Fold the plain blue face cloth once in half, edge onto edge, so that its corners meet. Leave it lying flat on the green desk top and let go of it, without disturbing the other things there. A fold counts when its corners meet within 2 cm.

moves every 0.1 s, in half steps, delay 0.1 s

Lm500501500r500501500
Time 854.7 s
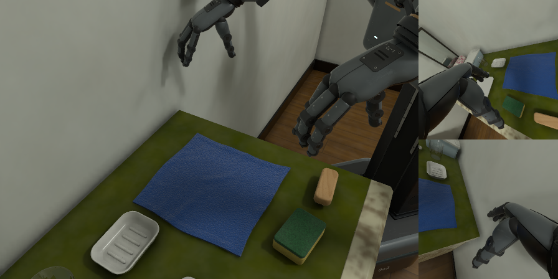C542 R499598444501600500403501476096t517487622i529606624m506607625r482607621e547561535 L547575349500600500597500525096t517513622i529394623m506393625r482393621e639581330

L484512499500504500500t500495502i499506501m500506500r501506500
L462532497500510500500t500489502i499511501m500512500r501512500
L439550495500516500500i499511501m500512500r501512500
L424564493500522500500t500489500i499512500m500512500r501512500
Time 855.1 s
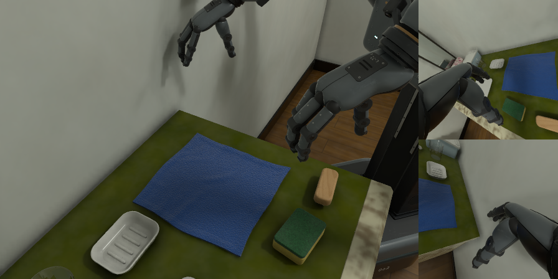C542 R499598444501600500403501476096t517487622i529606624m506607625r482607621e547561535 L541579348500600500598500520087t517506624i528403625m506401625r483402621e638581330

L422572493500524500500t500490500i499512500m500512500r501512500
L423576494499524502500t500490500i499511500m500512500r501512500
L428578495501522503500t500488500i499511500m500512500r501512500
L430582494501522503500t500489500i499512500m500512500r501512500
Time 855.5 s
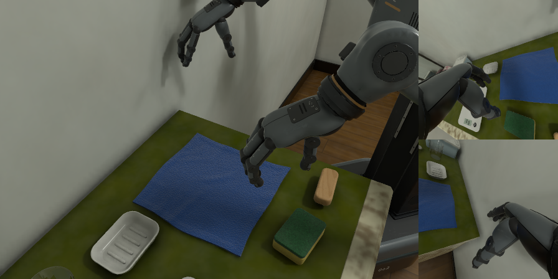C542 R499598444501600500403501476096t517487622i529606624m506607625r482607621e547561535 L525594347501600500600499503061t517493624i527416625m506416625r484416621e629587332

L435588494499522502500t500490500i499510500m500507500r500505500
L444592495499524502500t500491500i500505500m500505500r500505500
L453598496501524503500t500497500i500503500r500503500
L462600497501522503500t501484497i499511498m500507499
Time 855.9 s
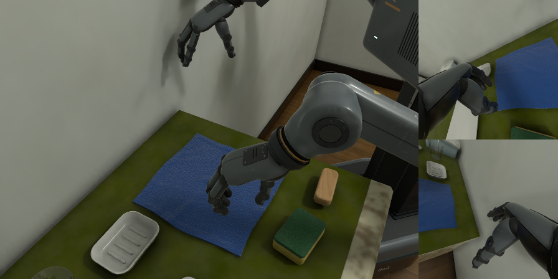C542 R499598444501600500403501476096t517487622i529606624m506607625r482607621e547561535 L512613345501600500599499486039t517481624i526427625m506426625r485425621e620594336

L475592498499520502500t500498500i500501500m500502500
L488574500499516502500t500490498i500505499m500504499
L496546500499510502500t499505501i501494501m500498501
L500520500m500498500
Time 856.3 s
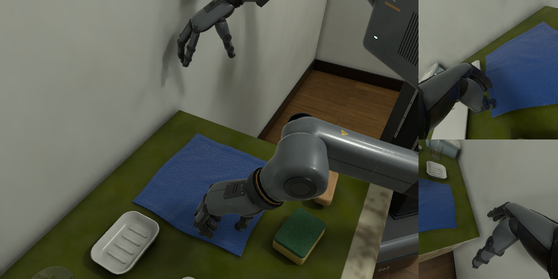C542 R499598444501600500403501476096t517487622i529606624m506607625r482607621e547561535 L507631345500600500596500473026t517473623i525432624m506430624r485427621e617600340

hold
hold
hold
L500508500
L502520501
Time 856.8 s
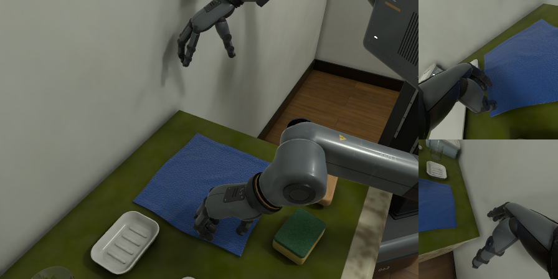C542 R499598444501600500403501476096t517487622i529606624m506607625r482607621e547561535 L507632345500600500596500472034t517478624i526428625m506428624r485427621e617601340

L503526502503500499500
L503526499
L501522498
L500514500
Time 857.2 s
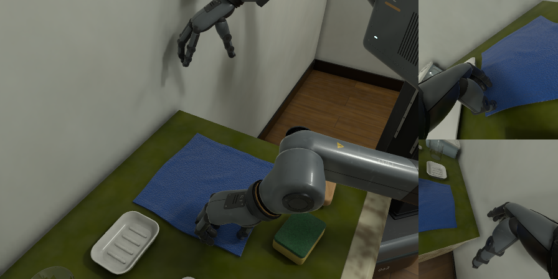C542 R499598444501600500403501476096t517487622i529606624m506607625r482607621e547561535 L507637345500600501596500472034t517478624i526428625m506427624r485427621e618603341

L502508501
hold
L500508500m500500501
Lt501501500
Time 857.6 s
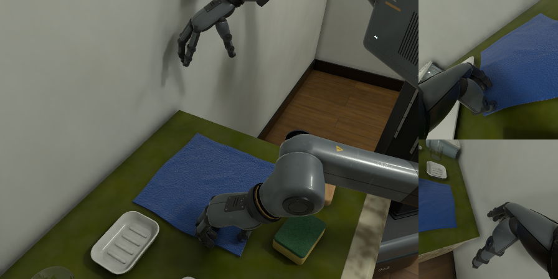C542 R499598444501600500403501476096t517487622i529606624m506607625r482607621e547561535 L507638345500600501596501472034t516478624i526428625m506428624r485427621e618604341

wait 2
Lt501496500i500504500m500503500r500504500
L500508500t500495500i499505500m500505500r500505500
L497510501i499506500m500505500r500505500
L494510501t500495500i499506500m500505500r500505500
L494508501t500495500i499506500m500505500r500505500
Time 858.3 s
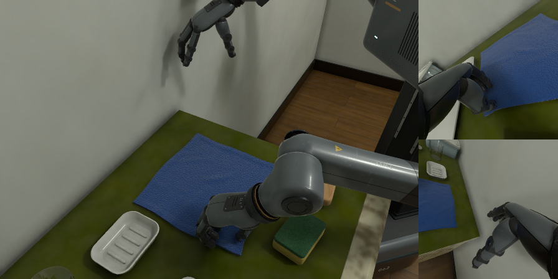C542 R499598444501600500403501476096t517487622i529606624m506607625r482607621e547561535 L507638345499600501596501472028t517476624i525432625m506432625r486432621e617604341

L494508501i499506500m500505500r500505500
L494510501t500495500i499506500m500505500r500505500
L496510502t500495500i499507500m500505500r500505500
L497508501t500494499i499507499m500505500r500505500
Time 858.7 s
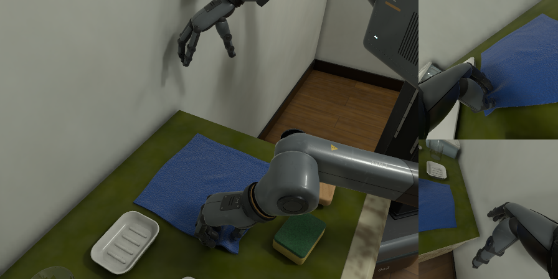C542 R499598444501600500403501476096t517487622i529606624m506607625r482607621e547561535 L505638345500600501596501472018t516473624i525439625m506438624r486438621e616604342

L496508500t501494499i499507499m500505500r500505500
L494510501t501494499i499507499m500505500r500506500
L494508501t500496500m500504500r500506500
R500500500 L497508501t500496500i500505499m500504500r501506500
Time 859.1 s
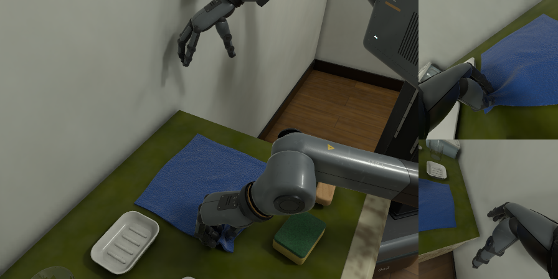C542 R499598444501600500403501476096t517487622i529606624m506607625r482607621e547561535 L504638346500600501596501472005t517467623i524446625m506444624r487444621e615604342

Lt501500500i500505499m500505500r501506500
L498510499
Lm500505500
Lt501488497i500505498m500502499
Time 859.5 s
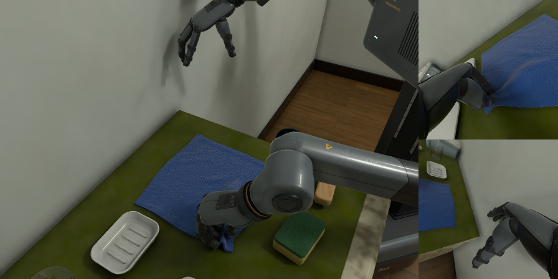C542 R499598444501600500403501476096t517487622i529606624m506607625r482607621e547561535 L503638346500600501596501472003t517469624i524450625m506449625r487451621e614604343

Lt503473490i499512494m500505496
Lt505460481i498520489m500509494r500501500
Lt506458479i498522488m500510494
Lt506460479
Lt506460479i498523488m500511494
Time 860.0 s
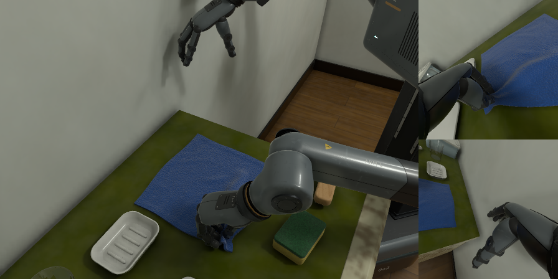C542 R499598444501600500403501476096t517487622i529606624m506607625r482607621e547561535 L503638346500600501596500472000t516466623i524450624m506449624r487452621e614604343

Lt506460479i498524488m500512494
hold
L498498499
L493480503500498500500t507459478i498525487m500513493
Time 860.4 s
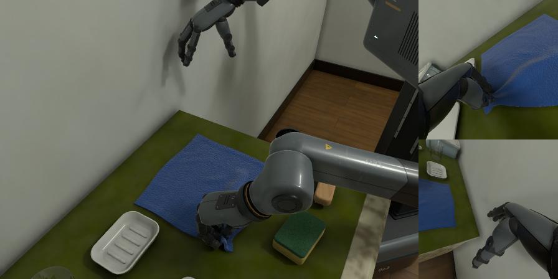C542 R499598444501600500403501476096t517487622i529606624m506607625r482607621e547561535 L503638346500600501596501472000t516465623i524450625m506450624r487453621e614604343

L485456509
L475440517498498499500
L465440525498496499500
L453450530
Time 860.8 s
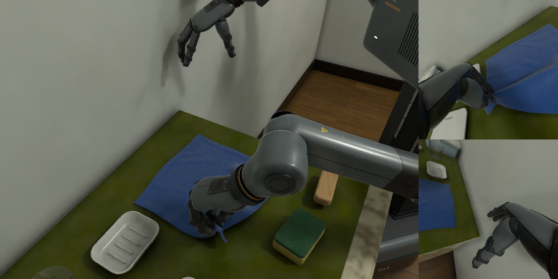C542 R499598444501600500403501476096t517487622i529606624m506607625r482607621e547561535 L499629348500600500596500474000t516465623i524450625m506450624r487453621e610601343

L446462532500496500500
L444476536
L442488539498498499500
L443502538497496501500
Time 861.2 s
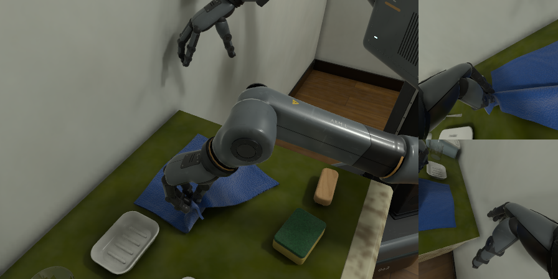C542 R499598444501600500403501476096t517487622i529606624m506607625r482607621e547561535 L488622356501600501597500476000t516465623i524450625m506450624r487453621e599596349

L444516536499496502500
L450532530
L457544527499498502500
L470556521499496502500
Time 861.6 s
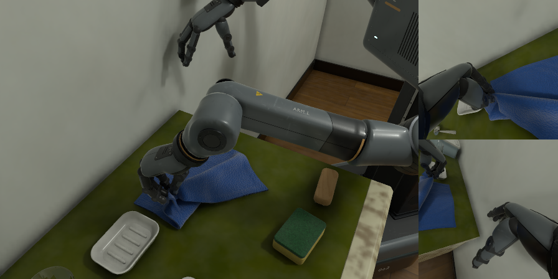C542 R499598444501600500403501476096t517487622i529606624m506607625r482607621e547561535 L477627363501600500598499478000t516465623i524450625m506450624r487453621e588594358

L480558513499496502500
L490542505
L496516502
hold
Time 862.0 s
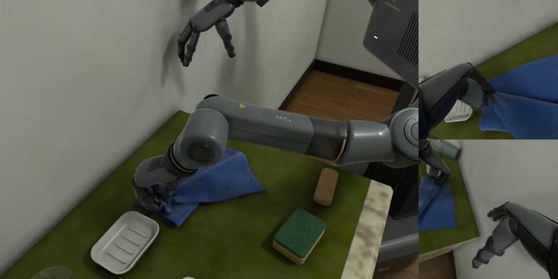C542 R499598444501600500403501476096t517487622i529606624m506607625r482607621e547561535 L472636365500600500598500480000t516465623i524450625m506450624r487453621e584596364

hold
L500500500
L500496500t505469486i499516492m500506496r500495500
L500494500t502491496i500496499m500491499r499486501
L500490500t501510500i502482501m500480501r498478500
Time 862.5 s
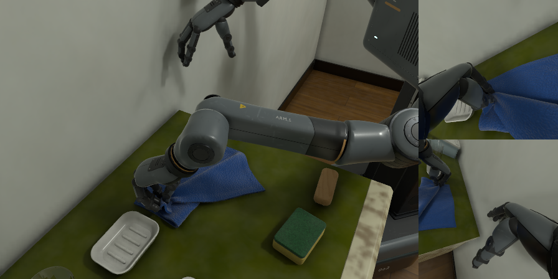C542 R499598444501600500403501476096t517487622i529606624m506607625r482607621e547561535 L472636365500600500598500480000t516465623i524450625m506450624r487452621e584596364

L503484499t501515501i502479500m500483500r498483500
L504476500t501519501i502479499m500484500r499492499
L512468503t500510501i501491499m500493500r499494499
L522464507t500502500i500498500m500497500
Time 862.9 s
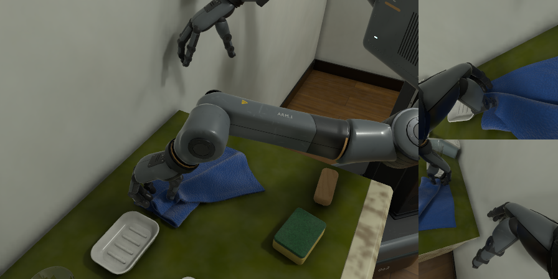C542 R499598444501600500403501476096t517487622i529606624m506607625r482607621e547561536 L473633365500600500598500480030t517477624i526429625m506430624r486432621e585595363

L539472513501508498500
L555484518501518498500m500501500
L572490524500526500500i500501500e553518453
L584490527500530500500
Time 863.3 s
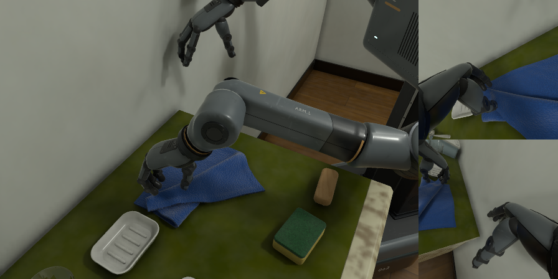C542 R499598444501600500403501476096t517487622i529606624m506607625r482607621e547561536 L481627368500600500597500474035t517479624i526427625m506427625r485428621e591597357

L588490529503532499500
L588494529503534499500
L588498529501534498500
L590502530501532498500
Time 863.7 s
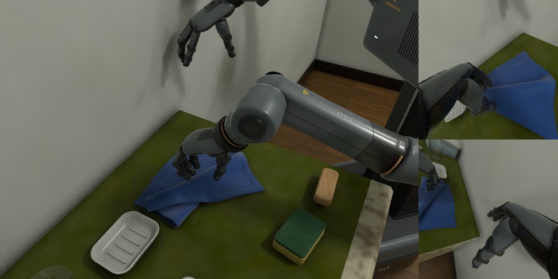C542 R499598444501600500403501476096t517487622i529606624m506607625r482607621e547561535 L499625374499600500588501453035t517479624i526428625m506428625r485428621e604601347

L587508531502532497500
L583518529502532497500
L561528520501526498500
L535534512501520498500
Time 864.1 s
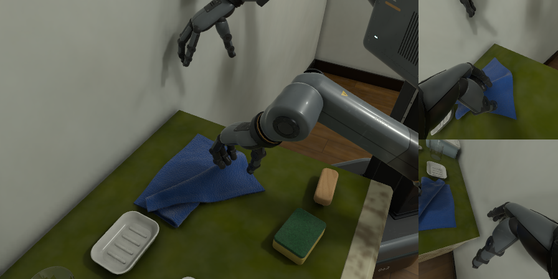C542 R499598444501600500403501476096t517487622i529606624m506607625r482607621e547561536 L517627381500600500574500433035t517479624i526428625m506428625r485428621e616604342

L515524507501512498500
L505510503
hold
hold
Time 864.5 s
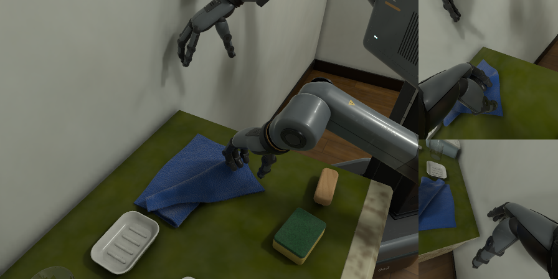C542 R499598444501600500403501476096t517487622i529606624m506607625r482607621e547561536 L522632383500600500568500426035t517479624i526428625m506428625r485428621e620606341

L500502500
L500512500500504500500
L501522498500510500500
L501528498502512501500
L501528498502510501500
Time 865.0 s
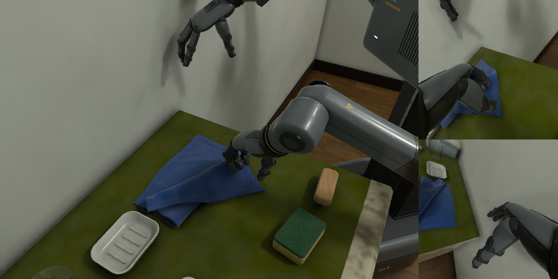C542 R499598444501600500403501476096t517487622i529606624m506607625r482607621e547561536 L522634382500600500565500424035t517479624i526428625m506428625r485428621e620606342

L503520499500506500500
L501510498
L500506500
L500506500
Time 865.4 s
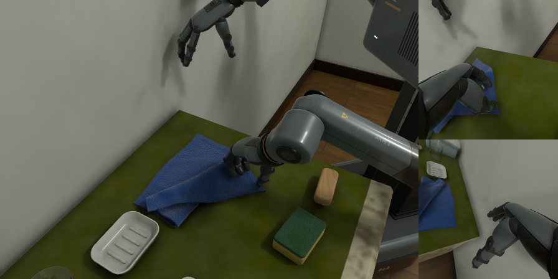C542 R499598444501600500403501476096t517487622i529606624m506607625r482607621e547561536 L522639382500600500561500421035t517479624i526428625m506428625r485428621e620608342

L500506500
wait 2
Lt500495500i500505500m500505500r500504500
L498506503
L497506505t500495500i499505500m500505500r500504500
